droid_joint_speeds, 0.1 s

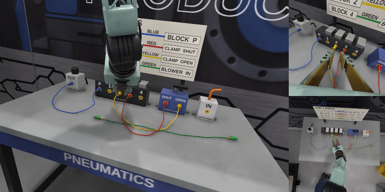R joints 18 51 114 -50 -38 15, 932 -127 968, 70 27 -66, 37 -93 1, 27. Torso joints 228. Camera 270 -383 1241, 90 20 -38, 26 -96 11

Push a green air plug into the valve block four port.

[0.17, 0.02, -0.16, -1.14, -0.17, 0.37, 0.85, 0.000]
